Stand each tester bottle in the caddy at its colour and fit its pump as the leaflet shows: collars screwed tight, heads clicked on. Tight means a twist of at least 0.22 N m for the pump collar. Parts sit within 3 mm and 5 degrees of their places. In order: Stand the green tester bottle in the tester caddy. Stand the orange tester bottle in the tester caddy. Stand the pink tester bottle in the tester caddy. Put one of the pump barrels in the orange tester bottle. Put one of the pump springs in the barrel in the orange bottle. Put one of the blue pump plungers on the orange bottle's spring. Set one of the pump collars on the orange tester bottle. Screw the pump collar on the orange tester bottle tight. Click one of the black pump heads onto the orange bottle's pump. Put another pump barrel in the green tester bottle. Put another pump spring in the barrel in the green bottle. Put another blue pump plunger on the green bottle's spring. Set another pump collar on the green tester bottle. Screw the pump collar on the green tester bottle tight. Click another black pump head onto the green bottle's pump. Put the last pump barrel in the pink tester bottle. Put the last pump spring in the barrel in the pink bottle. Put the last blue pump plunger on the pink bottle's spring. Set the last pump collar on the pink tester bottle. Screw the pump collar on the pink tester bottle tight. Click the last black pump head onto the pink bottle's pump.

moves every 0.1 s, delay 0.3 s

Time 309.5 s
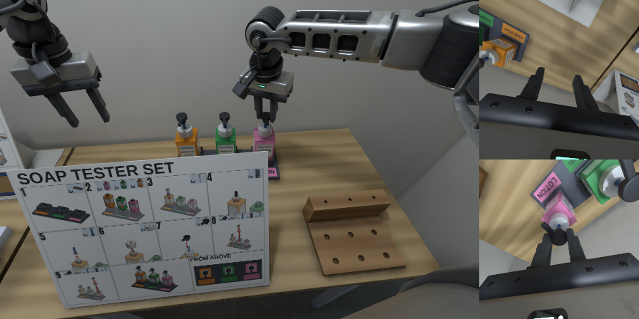C548 R516590365510599511411504545026e572528321 L420573340500600500404500472050e397522272 E483549

R500501500500500500500
R500501499
hold
hold
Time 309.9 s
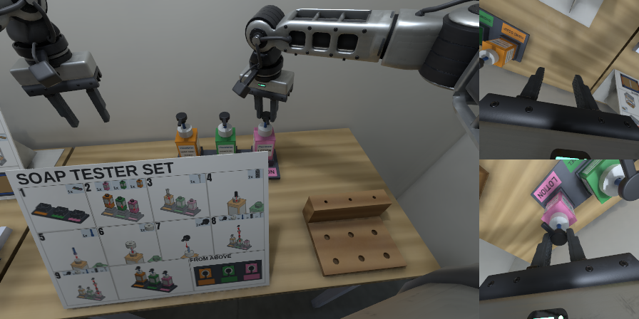C548 R516589365510599510411505545026e571528321 L420573340500600500404500471050e397521272 E483549

R501501499499500500522
hold
hold
hold
